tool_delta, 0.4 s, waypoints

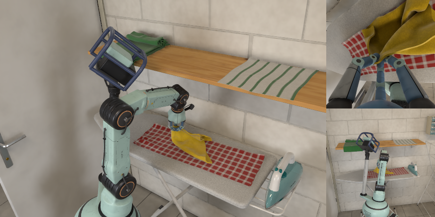R 2 882 1299, -9 94 32, 1 32 -95, 0, tips 0 -10 148, 4 5 148, -5 3 148. Camera 1866, -4 50 86, 100 7 0

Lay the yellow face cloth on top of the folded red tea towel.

R470522506497487532553t500535473i461475456m538478458
